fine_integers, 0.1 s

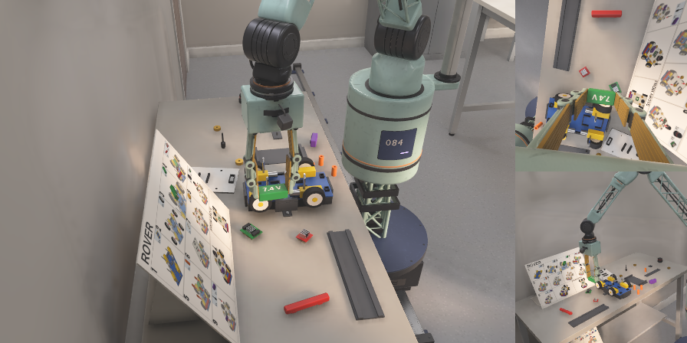R 582 -487 142, 2 -1 -100, 11 -99 1, 69. Base. Camera 1445 -586 798, -81 6 -58, 9 100 -3
58206,-48706,14173,31288,1679,324,6883,0,0,0

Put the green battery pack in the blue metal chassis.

52395,-48839,15276,31409,1003,31,5655,4,0,3
